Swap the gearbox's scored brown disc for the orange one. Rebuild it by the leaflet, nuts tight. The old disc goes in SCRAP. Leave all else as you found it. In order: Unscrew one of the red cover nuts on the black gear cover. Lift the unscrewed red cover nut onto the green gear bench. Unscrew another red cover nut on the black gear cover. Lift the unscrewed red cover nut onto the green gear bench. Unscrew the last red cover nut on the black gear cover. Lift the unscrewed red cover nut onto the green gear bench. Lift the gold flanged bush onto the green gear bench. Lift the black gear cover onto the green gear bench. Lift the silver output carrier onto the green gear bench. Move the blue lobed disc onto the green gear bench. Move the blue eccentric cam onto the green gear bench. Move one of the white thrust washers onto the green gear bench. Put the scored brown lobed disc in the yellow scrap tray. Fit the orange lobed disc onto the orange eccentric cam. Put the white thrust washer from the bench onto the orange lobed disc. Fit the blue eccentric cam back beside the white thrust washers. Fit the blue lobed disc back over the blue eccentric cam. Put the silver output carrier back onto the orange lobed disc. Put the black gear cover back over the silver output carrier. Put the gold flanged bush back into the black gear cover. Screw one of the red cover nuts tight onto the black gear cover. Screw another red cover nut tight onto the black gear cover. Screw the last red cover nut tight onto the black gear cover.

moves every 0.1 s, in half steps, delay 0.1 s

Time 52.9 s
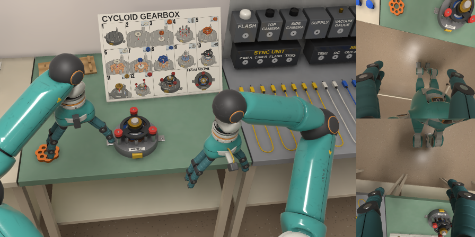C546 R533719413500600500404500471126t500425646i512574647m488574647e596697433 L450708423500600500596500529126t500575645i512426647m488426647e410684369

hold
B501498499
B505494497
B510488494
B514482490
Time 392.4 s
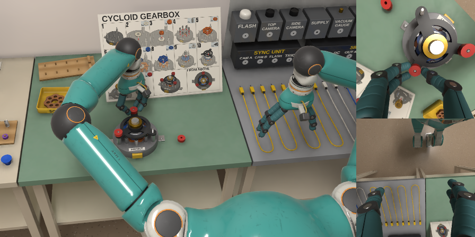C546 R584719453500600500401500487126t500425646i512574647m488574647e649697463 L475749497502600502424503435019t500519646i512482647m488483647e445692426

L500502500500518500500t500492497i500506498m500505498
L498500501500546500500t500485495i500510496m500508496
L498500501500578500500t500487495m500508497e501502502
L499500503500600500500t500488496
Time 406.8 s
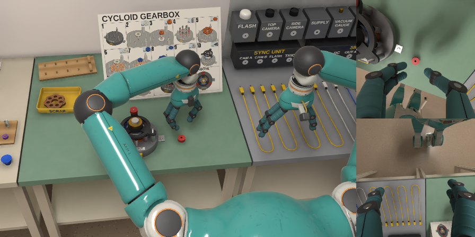C546 R584719453500600500401500487126t500425646i512574647m488574647e649697463 L515750483499600500584501554035t500526645i512474647m488474647e457690437

L500552500499476498500
L500534500
hold
hold
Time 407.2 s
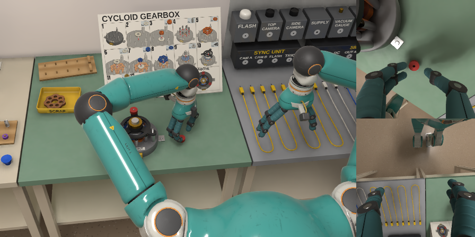C546 R584719453500600500401500487126t500425646i512574647m488574647e649697463 L515762483500600500568500573035t500526645i512474647m488474647e456693438

hold
L500500500
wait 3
L496514500
L494526500
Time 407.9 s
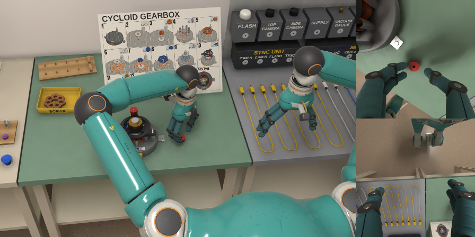C546 R584719453500600500401500487126t500425646i512574647m488574647e649697463 L515762483500600500568500573035t500526645i512474647m488474647e456694438

L496524500
L498514501
L500506500
hold
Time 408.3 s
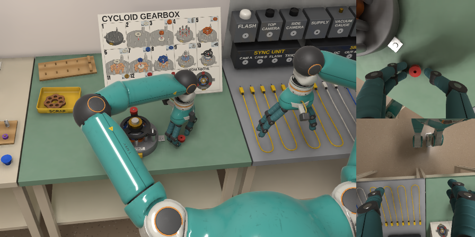C546 R584719453500600500401500487126t500425646i512574647m488574647e649697463 L514767483500600500568500573035t500526645i512474647m488474647e455696439

hold
Lt500497500i500504500m500505500
Lt500496500i500505500m500506500
Lt500496500i500505500
Lt500496500i500505500m500506500
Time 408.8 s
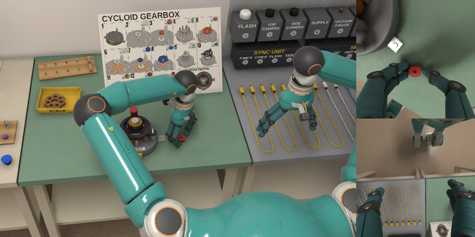C546 R584719453500600500401500487126t500425646i512574647m488574647e649697463 L514767483500600500568500573028t500523645i512478647m488478647e455696439

Lt500496500i500505500m500506500
Lt500496500i500505500m500506500
Lt500496500i500505500m500506499
Lt500501500i500505500m500501499
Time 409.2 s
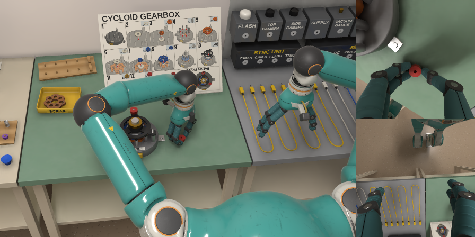C546 R584719453500600500401500487126t500425646i512574647m488574647e649697463 L514767483500600500568500573020t500520645i512483647m488483647e455696439

Lt500495498i500504499m500505498
Lt500485494i500510496m500512495
Lt500476489i500515493m500518493
Lt500481492i500512494m500515494
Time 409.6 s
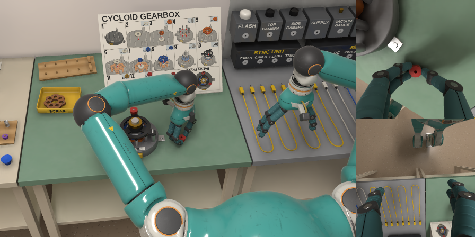C546 R584719453500600500401500487126t500425646i512574647m488574647e649697463 L514767483500600500568500573016t500519645i512485646m488485646e455696439

Li500512495
Lt500483493
hold
hold
L500474500
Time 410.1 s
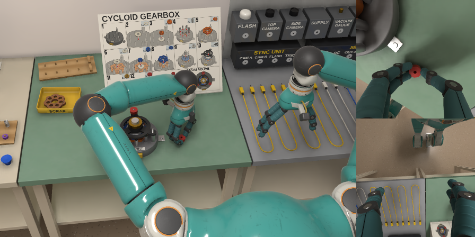C546 R584719453500600500401500487126t500425646i512574647m488574647e649697463 L514767483500600500568500573015t500518644i512485646m488485646e455696439

L500448500500494500500
L500436500500474500500e507466485
L499436498500450500500
L495442498500424500500e502482489
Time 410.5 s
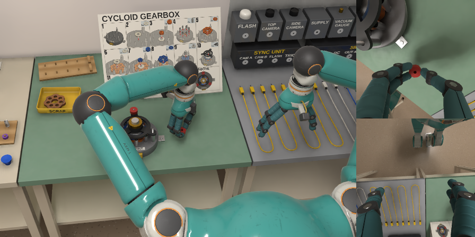C546 R584719453500600500401500487126t500425646i512574647m488574647e649697463 L514756483500600500558500582015t500518644i512485646m488485646e456692437

L490452497500406500500t500482492i500513495m500516494e493500494
L483458496500398500500t500479491i500515494m500518493e490500491
L477462491500394500500t500477489i500517493m500520492e486498486
L468468489500394500500t500476488i500518492m500521491e480498480
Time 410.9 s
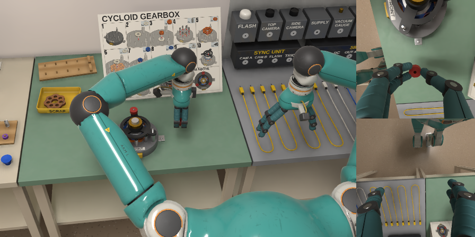C546 R584719453500600500401500487126t500425646i512574647m488574647e649698463 L512745482500600500490500600015t500517644i512485646m488485646e455689434

L461476487500396500500e474500476
L456486485499396498500e469508475
L453496484499396498500
L454500486500396500500
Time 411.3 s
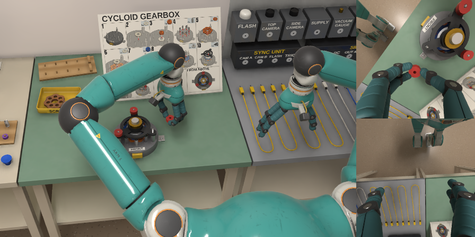C546 R584719453500600500401500487126t500425646i512574647m488574647e649697463 L501741479500600500416500554015t500517644i512485646m488485647e447690427

L456500485500396500500e473510474
L458502486500396500500
L463506488500400500500
L478516493500430500500
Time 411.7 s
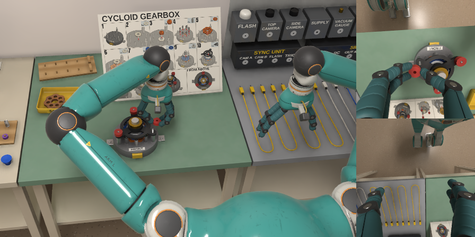C546 R584719453500600500401500487126t500425646i512574647m488574647e649698463 L493741476500600500401500488015t500517644i512485646m488485647e442692423

L490524497500462500500
L497518499t500479491i500516494m500520492
Lt500484494i500512496m500516494
L500500500500500500500
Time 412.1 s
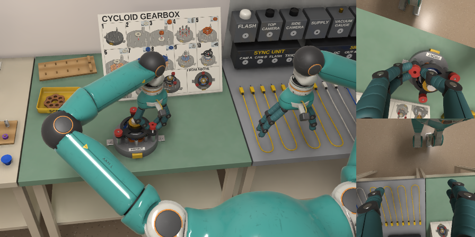C546 R584719453500600500401500487126t500425646i512574647m488574647e649697463 L491745475500600500407500463015t500517644i512485646m488485647e440693421

Li500512495
Lt500483493
hold
hold
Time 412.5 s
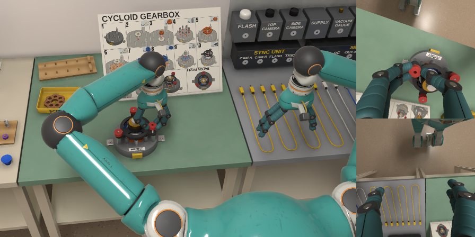C546 R584719453500600500401500487126t500425646i512574647m488574647e649697463 L491745475500600500407500463015t500518645i512486646m488485647e440693421

hold
L503502501
L503504501
L500504500
L500504500
L500506500
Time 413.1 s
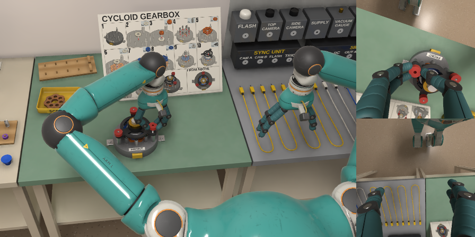C546 R584719453500600500401500487126t500425646i512574647m488574647e649697463 L491745476500600500407500463015t500518645i512486646m488485647e440693421

L500508500
L500508500
hold
hold
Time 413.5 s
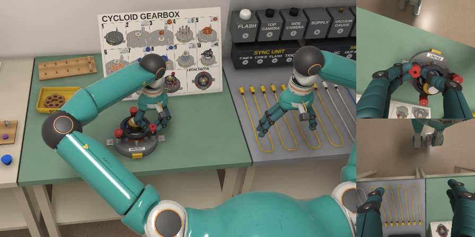C546 R584719453500600500401500487126t500425646i512574647m488574647e649697463 L491747476500600500407500463015t500518645i512486646m488485647e440694421

hold
L500504500
L500508500
L500508500
L500506500
